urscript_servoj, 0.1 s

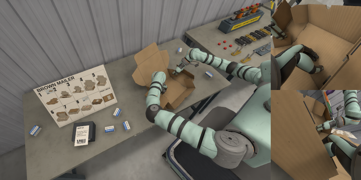R joints 46 40 -28 89 101 -85 -40, 547 -149 64, 30 2 -95, -5 100 0, 0, tips 12 33 104, 17 42 105, 1 42 104. L joints 78 31 -75 73 114 -79 -18, 511 46 21, -2 34 -94, 8 94 33, 26, tips 13 -20 104, 17 -59 105, 4 -58 105. Torso joints 233. Base. Camera 206 541 896, 43 -36 -83, -66 -75 -2
servoj([0.8029, 0.6927, -0.4802, 1.5550, 1.7688, -1.4888, -0.7023]) # right
rq_move(255) # right
set_thumb([0.012, 0.033, 0.104]) # right
set_index([0.017, 0.042, 0.105]) # right
set_middle([0.001, 0.042, 0.104]) # right
servoj([1.3598, 0.5485, -1.3148, 1.2735, 1.9841, -1.3718, -0.3148]) # left
rq_move(174) # left
set_thumb([0.013, -0.020, 0.104]) # left
set_index([0.017, -0.059, 0.105]) # left
set_middle([0.004, -0.058, 0.105]) # left
set_torso([0.233])
set_base([0.000, 0.000, 0.0000])

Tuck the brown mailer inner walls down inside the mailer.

servoj([0.7957, 0.6910, -0.4843, 1.5522, 1.7702, -1.4889, -0.7029]) # right
set_thumb([0.017, 0.060, 0.089]) # right
set_index([0.016, 0.024, 0.096]) # right
set_middle([0.005, 0.032, 0.099]) # right
servoj([1.3597, 0.5467, -1.3146, 1.2695, 1.9847, -1.3724, -0.3173]) # left
rq_move(172) # left
set_index([0.018, -0.061, 0.106]) # left
set_base([0.000, 0.000, -0.0005])
